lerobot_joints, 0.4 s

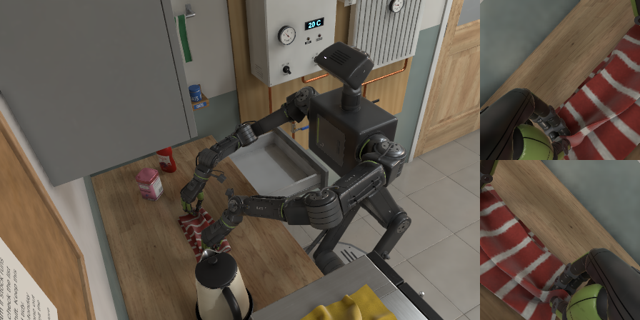R joints 51 31 -45 88 39 -73 24, 602 -164 940, 2 0 -100, 97 25 2, 0, tips 16 44 122, 21 58 125, 5 56 124, -13 53 121, -27 55 109. L joints 95 19 -114 82 60 -47 69, 607 40 940, 2 0 -100, -97 22 -2, 0, tips 15 -42 123, 20 -55 125, 5 -54 124, -12 -51 122, -28 -53 109. Torso joints 464. Base. Camera 798 879 2002, -28 -73 -62, -90 43 -9
{"right_j1.pos": 50.9, "right_j2.pos": 30.7, "right_j3.pos": -45.1, "right_j4.pos": 88.5, "right_j5.pos": 39.3, "right_j6.pos": -72.6, "right_j7.pos": 23.9, "right_grip.pos": 0, "right_thumb_x.pos": 16.1, "right_thumb_y.pos": 44.4, "right_thumb_z.pos": 121.7, "right_index_x.pos": 21.4, "right_index_y.pos": 57.8, "right_index_z.pos": 124.9, "right_middle_x.pos": 4.5, "right_middle_y.pos": 55.8, "right_middle_z.pos": 124.4, "right_ring_x.pos": -12.7, "right_ring_y.pos": 53.2, "right_ring_z.pos": 121.5, "right_little_x.pos": -27.4, "right_little_y.pos": 55.3, "right_little_z.pos": 109.3, "left_j1.pos": 94.9, "left_j2.pos": 19.0, "left_j3.pos": -114.4, "left_j4.pos": 81.6, "left_j5.pos": 59.6, "left_j6.pos": -47.1, "left_j7.pos": 68.6, "left_grip.pos": 0, "left_thumb_x.pos": 14.7, "left_thumb_y.pos": -41.7, "left_thumb_z.pos": 122.8, "left_index_x.pos": 20.3, "left_index_y.pos": -55.0, "left_index_z.pos": 125.1, "left_middle_x.pos": 4.5, "left_middle_y.pos": -53.8, "left_middle_z.pos": 124.1, "left_ring_x.pos": -12.4, "left_ring_y.pos": -50.9, "left_ring_z.pos": 121.8, "left_little_x.pos": -27.8, "left_little_y.pos": -52.9, "left_little_z.pos": 109.4, "t1.pos": 464.4, "forward.pos": 0.0, "left.pos": 0.0, "turn_left.pos": 0.0}

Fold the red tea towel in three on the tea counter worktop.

{"right_j1.pos": 50.9, "right_j2.pos": 31.9, "right_j3.pos": -44.6, "right_j4.pos": 92.2, "right_j5.pos": 39.7, "right_j6.pos": -75.0, "right_j7.pos": 25.4, "right_grip.pos": 0, "right_thumb_x.pos": 17.8, "right_thumb_y.pos": 57.8, "right_thumb_z.pos": 115.8, "right_index_x.pos": 20.7, "right_index_y.pos": 47.0, "right_index_z.pos": 120.8, "right_middle_x.pos": 4.6, "right_middle_y.pos": 51.3, "right_middle_z.pos": 122.5, "right_ring_x.pos": -12.7, "right_ring_y.pos": 52.9, "right_ring_z.pos": 121.5, "right_little_x.pos": -27.4, "right_little_y.pos": 54.7, "right_little_z.pos": 109.3, "left_j1.pos": 97.3, "left_j2.pos": 20.2, "left_j3.pos": -114.8, "left_j4.pos": 85.4, "left_j5.pos": 60.5, "left_j6.pos": -48.5, "left_j7.pos": 70.1, "left_grip.pos": 0, "left_thumb_x.pos": 17.1, "left_thumb_y.pos": -58.9, "left_thumb_z.pos": 115.0, "left_index_x.pos": 19.8, "left_index_y.pos": -42.9, "left_index_z.pos": 120.0, "left_middle_x.pos": 4.6, "left_middle_y.pos": -50.7, "left_middle_z.pos": 122.4, "left_ring_x.pos": -12.4, "left_ring_y.pos": -51.2, "left_ring_z.pos": 121.9, "left_little_x.pos": -27.8, "left_little_y.pos": -51.9, "left_little_z.pos": 109.4, "t1.pos": 466.2, "forward.pos": 0.0, "left.pos": 0.0, "turn_left.pos": 0.0}
